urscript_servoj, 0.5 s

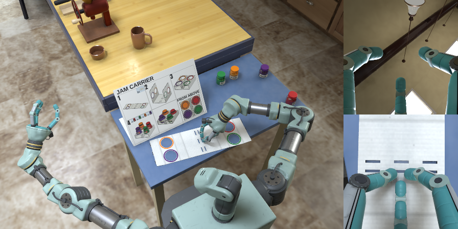R joints 79 63 -88 109 -96 68 -119, 470 -221 841, 10 53 -84, 78 -57 -27, 12, tips 0 -15 147, 13 8 147, -11 6 145. L joints 76 35 -49 20 -22 79 -5, 752 390 1145, 63 -58 51, 77 43 -47, 62, tips 0 39 146, 34 -20 146, -34 -20 146. Torso joints 282. Base. Camera -232 274 2143, 55 -25 -79, -45 -89 -3
servoj([1.3866, 1.0919, -1.5350, 1.9041, -1.6706, 1.1881, -2.0692]) # right
rq_move(233) # right
set_thumb([0.000, -0.015, 0.147]) # right
set_index([0.013, 0.008, 0.147]) # right
set_middle([-0.011, 0.006, 0.145]) # right
servoj([1.3192, 0.6189, -0.8589, 0.3438, -0.3894, 1.3819, -0.0942]) # left
rq_move(143) # left
set_thumb([0.000, 0.039, 0.146]) # left
set_index([0.034, -0.020, 0.146]) # left
set_middle([-0.034, -0.020, 0.146]) # left
set_torso([0.282])
set_base([0.000, 0.000, 0.0000])

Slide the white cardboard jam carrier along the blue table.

servoj([1.3774, 0.9184, -1.5367, 1.9855, -1.8260, 1.1380, -1.7548]) # right
rq_move(215) # right
set_middle([-0.025, 0.012, 0.151]) # right
servoj([1.5001, 0.7586, -1.1946, 0.5254, -0.8883, 1.4938, -0.5967]) # left
rq_move(144) # left
set_base([0.000, 0.000, 0.0003])
